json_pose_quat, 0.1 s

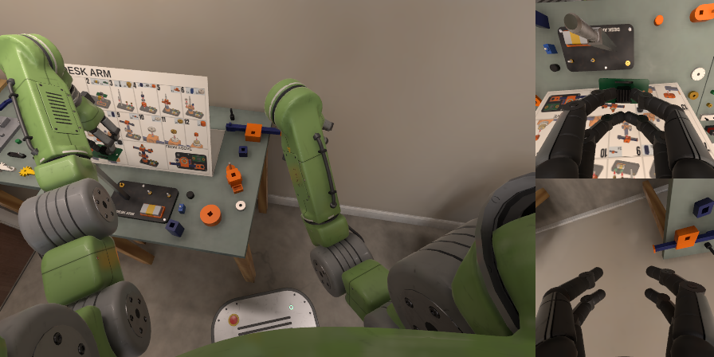R 516 -194 198, 47 -33 -82, 57 82 0, 60, tips 18 -38 146, 18 38 146, -18 38 146, -18 -38 146. L 590 329 169, 1 1 -100, 41 91 1, 14, tips 18 13 147, 18 -17 147, -18 -5 143, -18 6 143. Base. Camera 99 -11 722, 48 -9 -87, -19 -98 0
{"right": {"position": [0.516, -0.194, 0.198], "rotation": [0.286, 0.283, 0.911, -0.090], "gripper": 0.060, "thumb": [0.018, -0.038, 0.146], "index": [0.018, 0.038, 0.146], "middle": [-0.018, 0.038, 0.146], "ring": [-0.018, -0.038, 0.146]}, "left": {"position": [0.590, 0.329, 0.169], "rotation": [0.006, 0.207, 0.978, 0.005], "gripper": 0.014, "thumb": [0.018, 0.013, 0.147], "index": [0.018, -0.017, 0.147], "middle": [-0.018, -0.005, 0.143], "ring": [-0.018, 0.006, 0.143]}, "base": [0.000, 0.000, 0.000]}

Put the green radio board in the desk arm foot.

{"right": {"position": [0.515, -0.195, 0.198], "rotation": [0.287, 0.283, 0.911, -0.090]}, "left": {"position": [0.565, 0.279, 0.145], "rotation": [0.000, 0.195, 0.981, 0.000], "gripper": 0.000, "thumb": [0.018, 0.001, 0.141], "index": [0.018, 0.003, 0.139], "middle": [-0.018, 0.002, 0.140], "ring": [-0.018, -0.001, 0.140]}}
